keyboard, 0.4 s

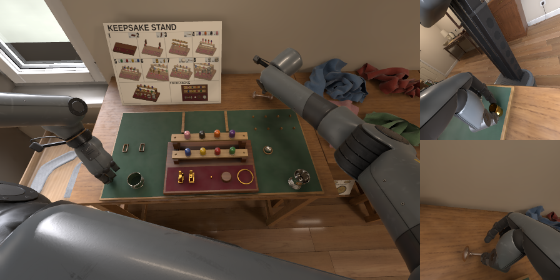R 233 573 610, -20 98 4, 54 8 84, 9, tips 17 28 123, 25 64 125, 6 44 75, -13 40 67. L -326 593 237, 0 100 0, -73 0 68, 6, tips 15 -29 123, 25 -60 125, 6 -44 68, -13 -40 60. Base. Head 14 58. Camera 635, 0 85 53, 100 0 0

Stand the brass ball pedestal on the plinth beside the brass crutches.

L> d2 r18 s1 x6 thumb 1 -1 0 middle 0 -1 -4 ring 0 -1 -2
